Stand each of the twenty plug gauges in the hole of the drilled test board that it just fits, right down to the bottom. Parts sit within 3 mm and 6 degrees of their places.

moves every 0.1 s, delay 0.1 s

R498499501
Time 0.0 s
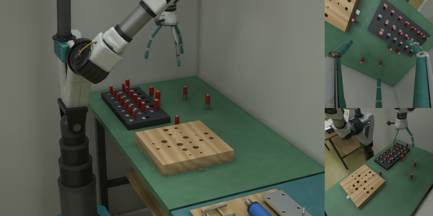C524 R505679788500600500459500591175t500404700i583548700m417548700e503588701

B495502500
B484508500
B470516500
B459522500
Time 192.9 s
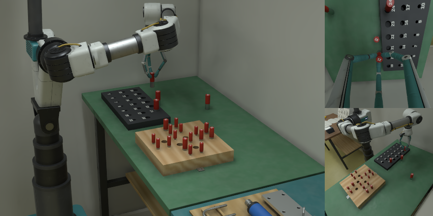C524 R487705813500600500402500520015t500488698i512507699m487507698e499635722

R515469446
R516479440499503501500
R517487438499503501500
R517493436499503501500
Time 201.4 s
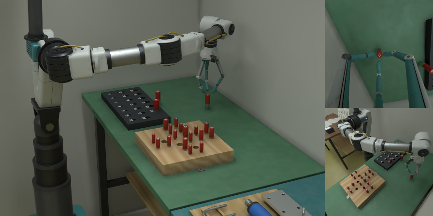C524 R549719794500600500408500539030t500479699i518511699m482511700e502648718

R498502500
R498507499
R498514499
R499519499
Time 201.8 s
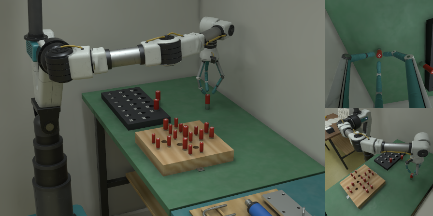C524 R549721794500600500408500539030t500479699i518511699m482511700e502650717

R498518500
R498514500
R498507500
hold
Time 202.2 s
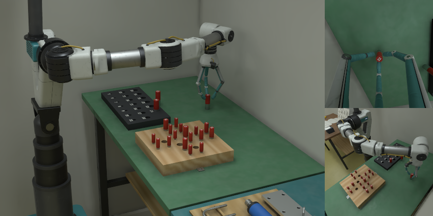C524 R549727794500600500408500539030t500479699i518511699m482511700e502652717

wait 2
R498500501t500502501i499499501m503498500
Rt500504501i497498501m505497500
Rt500505500
R499499500t500506500i495497500m505497500
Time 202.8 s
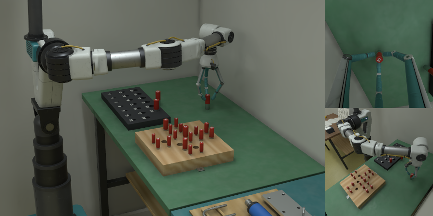C524 R549728794500600500408500539022t500482700i516509700m485509700e502653717

Rt500504499i496497499m504497499
R499498500t500508497i489493496m511494496
R499493500t500512495i484491493m516491493
R498484500t500511496i485492494
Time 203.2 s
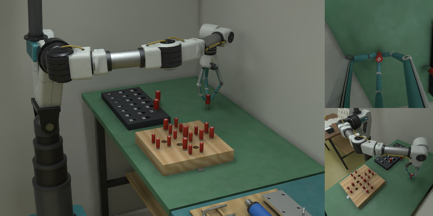C524 R549728794500600500408500539018t500486699i514508700m487507700e502653717

R498469500t500512496i482490493m518490493
R497456498t500509497i486492494m514492494
R497447492500498500500t500510497i484491494m516491494
R495444484500496500500t500512496i482490493m518490493e499471486
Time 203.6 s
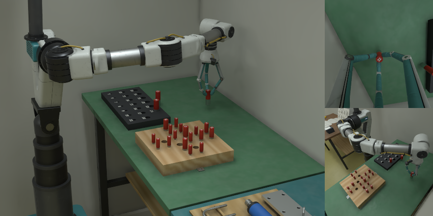C524 R549718793500600500408500539017t500486699i514508699m487507699e502647716

R493447471500493501500t500514495i480489491m521489491
R490452460500492501500t500515495i479488491
R489461449500490501500
R487469442500489500500m522488490
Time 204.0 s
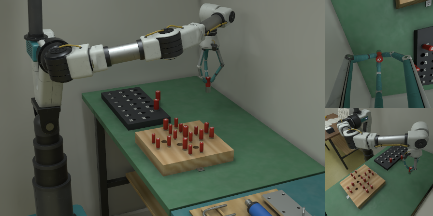C524 R547701784500600500405500532016t500487698i513508699m487507699e502638704

R486480437500488501500
R486488434500487501500
R486494433499486501500
R486497433499486501500
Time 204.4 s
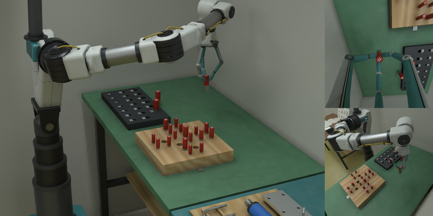C524 R543695762500600501402500518016t500487699i513508699m488507699e501637682

R485498433499485501500
R485498433499485501500
R485498433499485501500i478489491
R485498433499485501500
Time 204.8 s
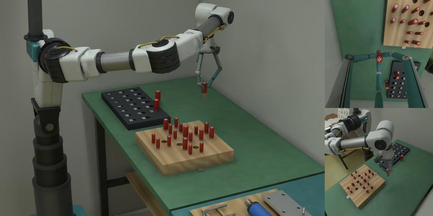C524 R539695740499600500400499501016t500487699i513508699m488507699e495639661

R485498434500485501500
R485499433500485501500e469508447
R485499433500486501500
R486499433499487501500
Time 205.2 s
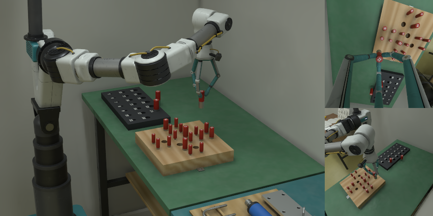C524 R535695717499600500401499484016t500487698i513508699m487507699e486642643

R486502434499488500500
R486508436499488500500
R487519441500489500500
R488529449500491501500
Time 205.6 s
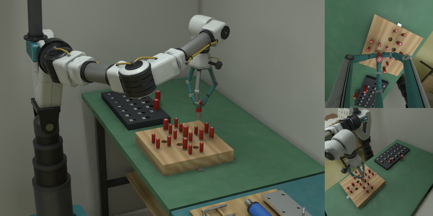C524 R531697695499600500405499470016t500487698i513508699m487507699e474647628

R491537463499493501500
R494539476499495501500
R496532489499497500500
R498523496t500514495m523489490
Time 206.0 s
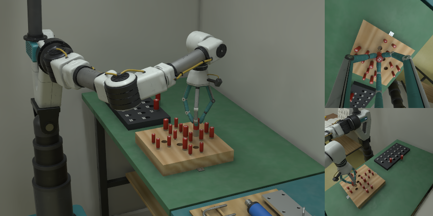C524 R529709682498600499408498462016t500487698i513508699m487507699e467652622

R498512500
hold
hold
Ri477489490
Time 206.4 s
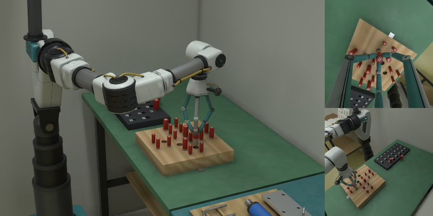C524 R529714681498600499408498461016t500487698i513508699m488507699e466652621

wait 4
R499497501
hold
hold
R499500501
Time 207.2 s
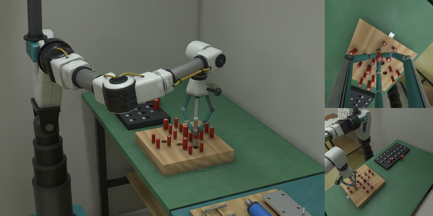C524 R529714681498600499408498461016t500487698i513508699m487507699e466652621

R500503501i477488490m524489490
R500504501
R500504501
R499504501
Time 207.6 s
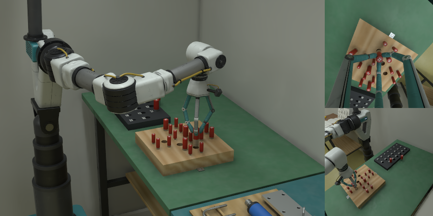C524 R530715682498600499408498461016t500487698i513508699m488507699e466652622

R498504501
R498504501
R498503501
hold
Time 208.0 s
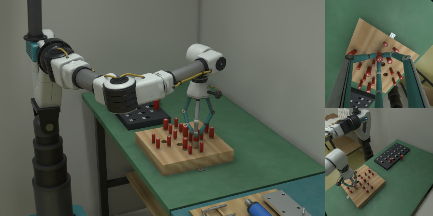C524 R529717682498600499408498461016t500487698i513508699m488507699e466653622

R499500500
hold
hold
hold
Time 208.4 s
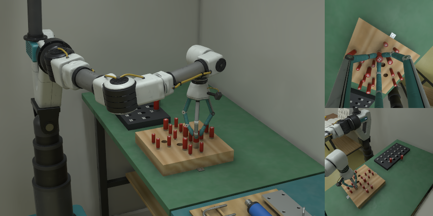C524 R530717682498600499408498461016t500487698i513508699m488507699e466653621

R498502501
R498505501
R498508501
R499508501
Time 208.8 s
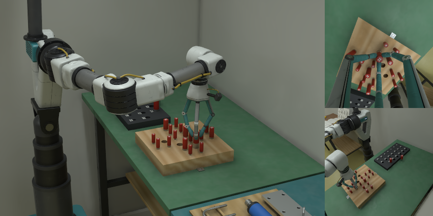C524 R529719682498600499408498461016t500487698i513508699m488507699e466653621

R499507501
R499505501
hold
hold
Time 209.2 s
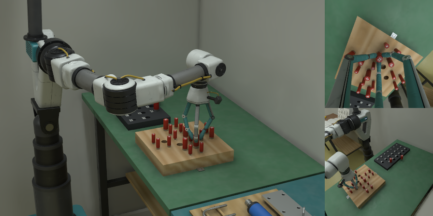C524 R530722682498600499408498461016t500487698i513508699m488507699e466654621

R499499500
Ri476489490
hold
hold
Rt500507498i488494496m512494496
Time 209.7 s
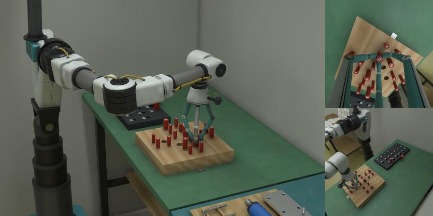C524 R530722682498600499408498461018t500486699i514509700m487508700e466654621

R498497501t500499500i500499500m501500500
Ri501500500m499500500
Rt500498500i501501500m499501500
Rt500498500i501501500m499501500
R499497501t500498500i502501500m498501500
R499492500t500496500i503502499m496502499
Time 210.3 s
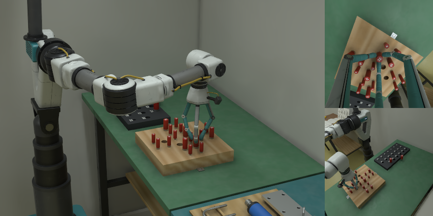C524 R529722682498600499408498461022t500484699i516510700m485509700e466654621

R499486501t500496501i503501500
R498478501t500496501i502501500
R497474505
R494475515m500500501
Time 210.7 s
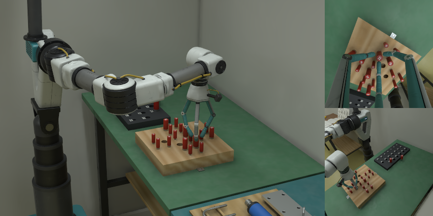C524 R530717682498600499408498461030t500479700i519511700m481511699e466653622

R491479529e512492509
R487487545e519492515
R483493556e523490519
R481497563500499500500
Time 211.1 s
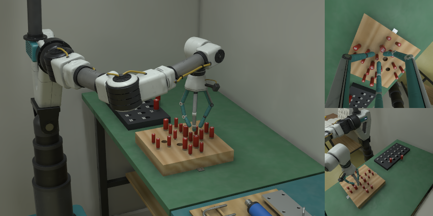C524 R526711694498600499408498461030t500479700i519511700m481511700e472650626

R480498566
R480498566
R480499567
R480499566501500499500
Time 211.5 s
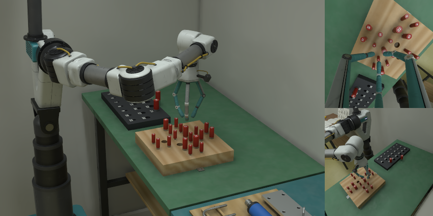C524 R520711713498600498408498461030t500479700i519511700m481511700e482647637

R480499566e528493539
R480498566e527492542
R480498566e527493547
R480499566e525493549
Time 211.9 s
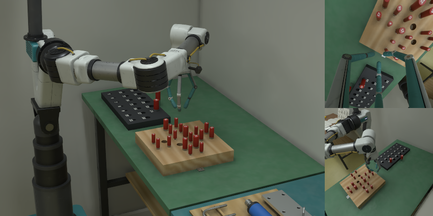C524 R514711735499600499408499461030t500479700i519511700m481511700e492645653

R480499566
R480499566
R479499566
R480499566
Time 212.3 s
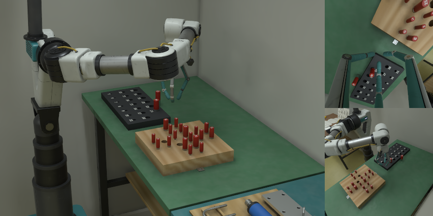C524 R507711759499600499408499461030t500479700i519511700m481511700e500642672

R480498566501500499500
R480499566e509497560
R480501566e505495558
R481505565
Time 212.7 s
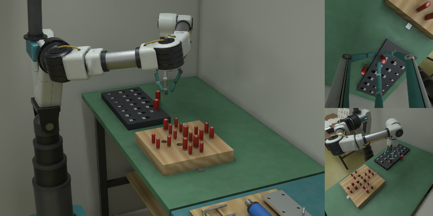C524 R501711778500600499408499461030t500479700i519511700m481511700e503641693

R481507563
R483512555
R486515545
R491515530
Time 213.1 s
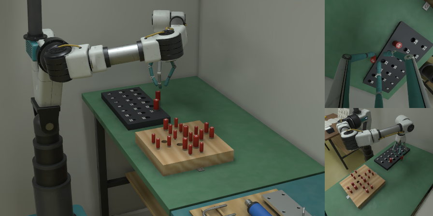C524 R495715800500600499408499461030t500479700i519511700m481511700e502642712

R494513516
R497508506
hold
R498501501501500500500
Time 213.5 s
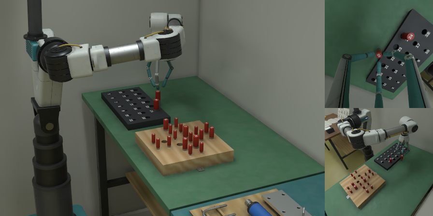C524 R494718804500600499408500461030t500479700i519511700m481511700e502644716

hold
hold
hold
R499503500
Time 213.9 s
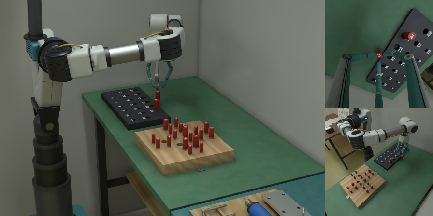C524 R494719804500600500408500461030t500479700i519511700m481511700e502644716

R499508501
R499516501
R499521501
R499520501
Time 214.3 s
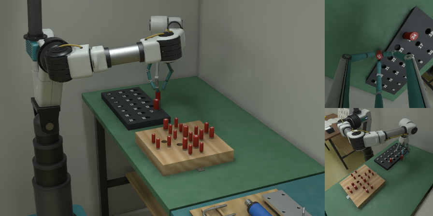C524 R494723804500600500408500461030t500479700i519511700m481511700e502646716

R499515501
R498508500
hold
hold
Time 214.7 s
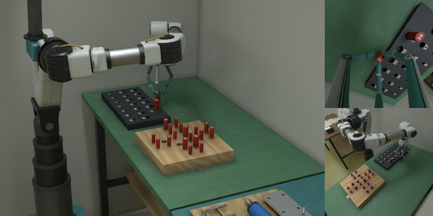C524 R494727805500600500408500461030t500479700i519511700m481511700e502648716

hold
R499499501
hold
Rt500505500i496497500m505497500
R499500500
Rt500505500i496497500m505497500
Rt500501499i499500499m502499499
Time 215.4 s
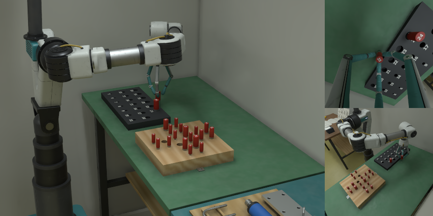C524 R494727804500600500408500461022t500484700i516508700m485509700e502649716

Rt500505498i493496497m508495497
Rt500510496i486493495m514492494
R498496501t500511497i486492495m515492494
R498489501t500512496i483491494m517491493
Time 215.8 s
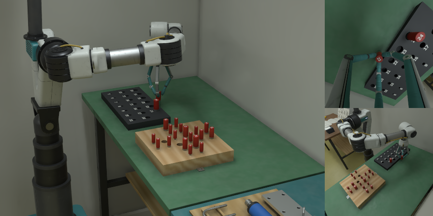C524 R494727804500600500408500461018t500486698i514508699m486507699e502649716

R498476501
R498462500m517490493
R499452494500501500500
R500448484500502500500t500513496i481490493m520489492
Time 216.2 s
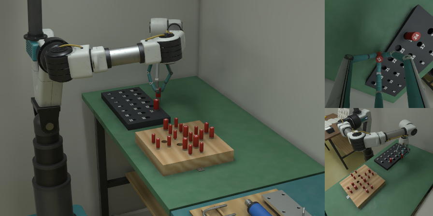C524 R494720804500600500408500461018t500486698i514508699m486507699e502644715

R500450471500504500500t500515494i479488491m523488490
R501455457500505500500t500517494i477487490m525487489
R501463446499506500500
R502472438499507500500i476487490
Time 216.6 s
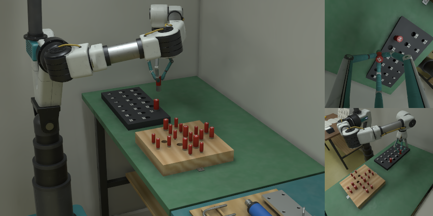C524 R494704794500600501406500465017t500487698i514508699m487508699e502637703

R502482434499508501500
R502490431499509501500e493500431
R502496430499509501500e489503430
R502498430499510501500e485505430
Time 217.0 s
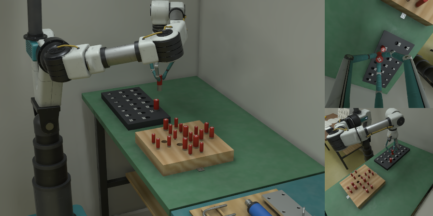C524 R496698769500600501403500475017t500487698i514508699m487508699e500636681

R502498430499510501500e481509431
R502498431499510501500e477510433
R502499430499510501500e472511433
R502499430499510501500
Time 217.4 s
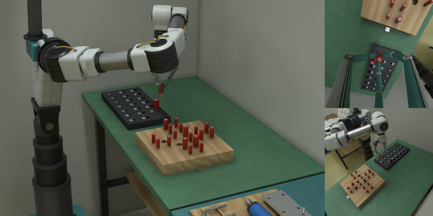C524 R498698746499600501401499486017t500487698i514508699m487508699e494639658

R502498430499509500500
R502498430499509500500
R502499431499509500500
R502501431499509501500
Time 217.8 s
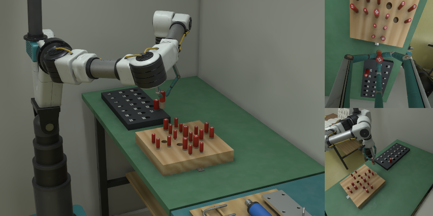C524 R499698725499600501400499496017t500487698i514508699m487508699e481644637

R502506432499508501500
R502515435499507501500t500515495m526487489
R501524445498506500500
R500532459
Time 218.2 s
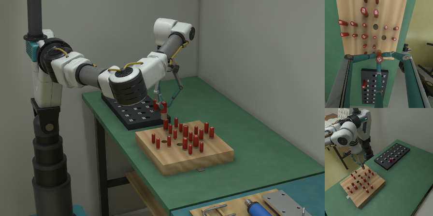C524 R500702702498600501400498505017t500487698i514508699m487508699e466650621

R500532475499503500500
R499526488
R499517496
hold
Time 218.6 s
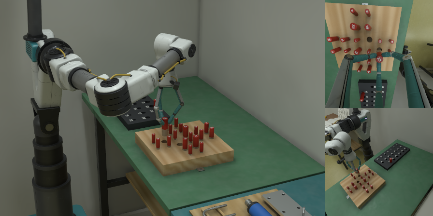C524 R501712693497600500400497508017t500487698i514508699m487508699e460653617

R499502501
hold
Ri475488489m526488489
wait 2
R498501501499500499500
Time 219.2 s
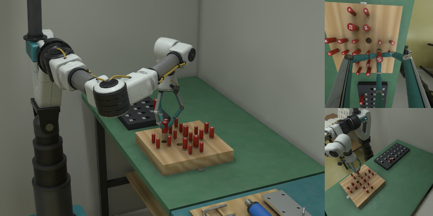C524 R501713693498600500400498509017t500487698i514508699m487508699e460653617

R498503501498500499500
R497505501
R498505501
R498505501
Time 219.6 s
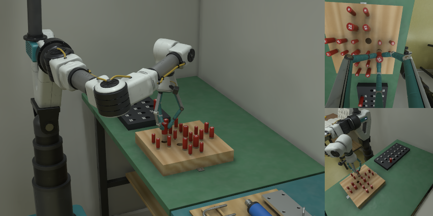C524 R501715693498600498400498508017t500487698i514508699m487508699e460654617

R499504500
R499504501
R499503501
hold
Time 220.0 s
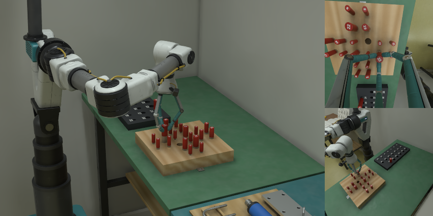C524 R501717693498600498400498509017t500487698i514508699m487508699e460654617

hold
hold
R498502501
R498506501
R498509500
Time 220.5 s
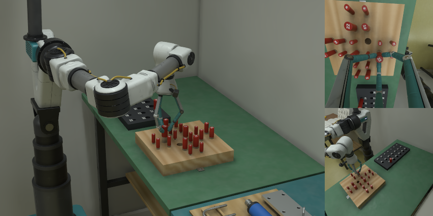C524 R501718693498600498400498509017t500487698i514508699m487508699e460654617

R499509500
R499507500
R499505501
hold
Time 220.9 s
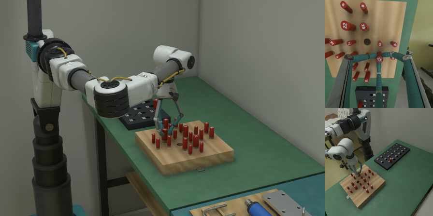C524 R501722693498600498400498509017t500487698i514508699m487508699e460654617

hold
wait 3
Rt500507498i487494495m514494495
Rt500501500i500500501m500500501
Rt500499500i501500500m499500500
